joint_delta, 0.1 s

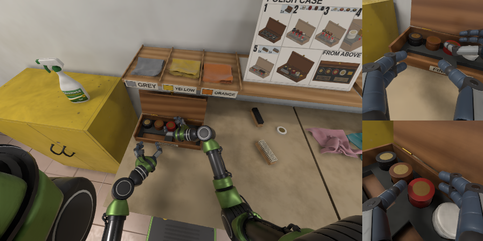R joints -24 6 101 58 -73 35, 559 134 867, 67 63 -39, 72 -68 15, 58, tips 0 -38 146, 12 37 147, -12 37 147. L joints 9 -46 138 65 -41 33, 403 214 890, 92 21 -33, 22 -98 1, 56, tips 0 37 145, 12 -36 147, -12 -36 147. Torso joints 534. Base. Camera 104 11 1531, 59 9 -80, 14 -99 0

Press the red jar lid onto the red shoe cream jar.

R500498488503508488501t500500500i500501500m500500500 L500500500500500500499t500499500i500500500m500500500
